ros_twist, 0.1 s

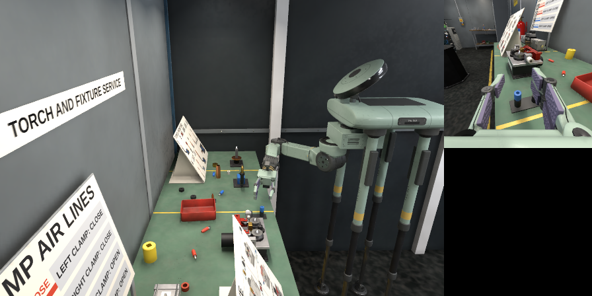R 609 285 99, 26 95 -19, 96 -27 0, 52. Base. Camera 784 1392 730, 0 -94 -35, -100 0 -1

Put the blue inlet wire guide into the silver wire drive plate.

twist: {linear: {x: 0.005, y: 0.028, z: -0.072}, angular: {x: 0.00, y: 0.00, z: 0.00}}
gripper: {position: 0.042}
cmd_vel: {linear: {x: 0.000, y: 0.000}, angular: {z: 0.00}}
